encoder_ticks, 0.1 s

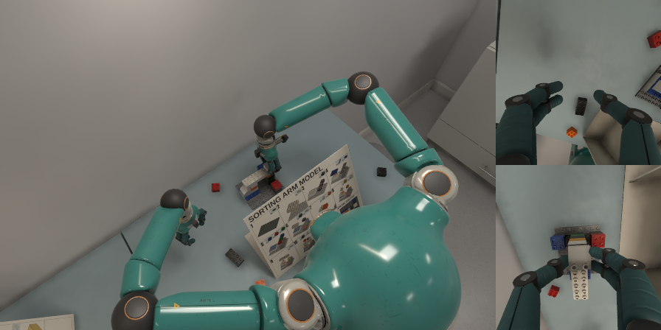R joints 116 41 -95 92 -75 74 75, 484 -32 934, 0 0 -100, -100 6 0, 25, tips 0 -20 145, 12 23 146, -12 23 146. L joints 123 87 -112 114 -75 70 -26, 433 315 953, 0 0 -100, 34 -94 0, 46, tips 0 32 146, 12 -31 147, -12 -31 147. Torso joints 452. Base. Camera 4 304 1932, 46 -24 -86, -59 -80 -9
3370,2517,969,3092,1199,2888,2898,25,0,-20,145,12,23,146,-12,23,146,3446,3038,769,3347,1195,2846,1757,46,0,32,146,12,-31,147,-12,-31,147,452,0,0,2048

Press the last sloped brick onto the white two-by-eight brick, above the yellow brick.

3370,2518,969,3093,1199,2887,2899,10,0,5,133,12,2,139,-12,1,139,3446,3038,769,3347,1195,2846,1757,45,0,32,146,12,-30,147,-12,-31,147,452,0,0,2048
